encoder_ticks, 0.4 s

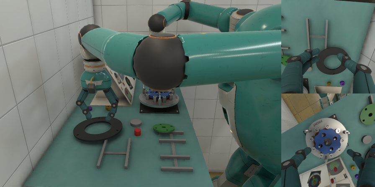R joints 95 73 -77 124 99 -81 -1, 376 -189 127, -5 4 -100, 31 95 2, 118, tips 0 -54 145, 12 105 127, -12 58 146. L joints 93 50 -70 85 -90 90 61, 539 149 121, 0 0 -100, 99 11 0, 46, tips 0 33 146, 12 -29 147, -12 -32 147. Torso joints 462. Base. Camera 325 733 452, 13 -91 -39, -99 -14 0
3125,2878,1175,3460,3171,1128,2041,118,0,-54,145,12,105,127,-12,58,146,3110,2618,1248,3012,1027,3070,2740,46,0,33,146,12,-29,147,-12,-32,147,462,0,0,2048

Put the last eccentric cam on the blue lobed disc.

3124,2880,1175,3460,3171,1129,2039,118,0,-53,145,12,106,126,-12,58,146,3111,2616,1248,3011,1027,3071,2741,38,0,29,145,12,-27,146,-12,-29,146,462,0,-1,2040
